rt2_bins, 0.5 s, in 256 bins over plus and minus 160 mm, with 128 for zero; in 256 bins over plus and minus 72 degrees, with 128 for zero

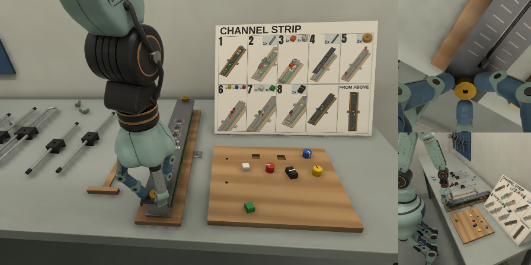R 258 -12 58, 0 0 -100, 35 -94 0, 25, tips 0 -21 146, 18 10 146, -18 10 146. Base. Camera -8 -226 404, 76 34 -56, 38 -92 -5

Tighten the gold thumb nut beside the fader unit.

0 128 128 128 128 128 128 250 128 139 124 116 121 123 139 121 123 128 128 128
